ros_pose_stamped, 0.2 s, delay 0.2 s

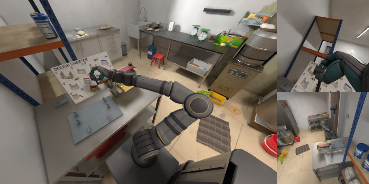R 479 2 291, 58 57 -58, 71 -2 70, 18, tips 13 23 104, 18 53 105, 3 54 105. Base. Head -43 47. Camera -3 105 611, 50 -47 -72, -69 -73 0
pose: {position: {x: 0.4788, y: 0.0016, z: 0.2909}, orientation: {x: 0.552, y: 0.697, z: 0.455, w: 0.059}}
gripper: {position: 0.0176}
thumb: {thumb_x: 0.0130, thumb_y: 0.0234, thumb_z: 0.1040}
index: {index_x: 0.0182, index_y: 0.0529, index_z: 0.1053}
middle: {middle_x: 0.0027, middle_y: 0.0543, middle_z: 0.1050}
base: {forward: 0.0000, left: 0.0000, turn_left: 0.000}
head: {pan: -0.755, tilt: 0.812}

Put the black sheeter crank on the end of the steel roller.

pose: {position: {x: 0.4788, y: 0.0007, z: 0.2910}, orientation: {x: 0.551, y: 0.697, z: 0.455, w: 0.059}}
gripper: {position: 0.0027}
thumb: {thumb_x: 0.0144, thumb_y: 0.0417, thumb_z: 0.0981}
index: {index_x: 0.0171, index_y: 0.0412, index_z: 0.1014}
middle: {middle_x: 0.0037, middle_y: 0.0478, middle_z: 0.1025}
base: {forward: -0.0228, left: -0.1071, turn_left: 0.000}
